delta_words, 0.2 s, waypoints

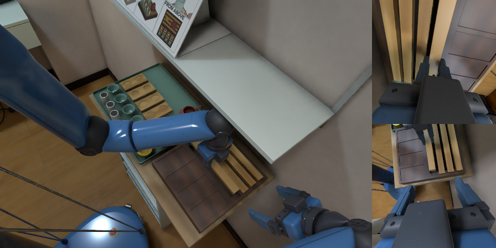R 242 614 181, -38 77 52, 80 0 59, 94. L 117 704 342, 4 100 3, -80 6 -59, 23. Base. Camera 778, 4 83 56, 100 -5 0

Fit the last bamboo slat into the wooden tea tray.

R right 0 L right 6 down 6 near 7 tipnear 2 tipleft 2 close 5 B500500500
